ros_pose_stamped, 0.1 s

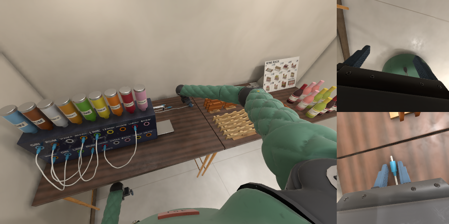R 896 -453 815, -1 -50 -87, -100 1 0, 26. L 439 243 429, 0 0 -100, 0 -100 0, 110. Base. Camera 139 -25 1609, 66 -19 -72, -28 -96 0
right_pose: {position: {x: 0.8960, y: -0.4532, z: 0.8154}, orientation: {x: 0.680, y: -0.686, z: 0.181, w: 0.184}}
right_gripper: {position: 0.0256}
left_pose: {position: {x: 0.4395, y: 0.2426, z: 0.4288}, orientation: {x: -1.000, y: 0.000, z: 0.001, w: 0.001}}
left_gripper: {position: 0.1100}
base: {forward: 0.0000, left: 0.0000, turn_left: 0.000}

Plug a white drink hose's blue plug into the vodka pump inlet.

right_pose: {position: {x: 0.8954, y: -0.4525, z: 0.8152}, orientation: {x: 0.680, y: -0.686, z: 0.182, w: 0.184}}
right_gripper: {position: 0.0000}
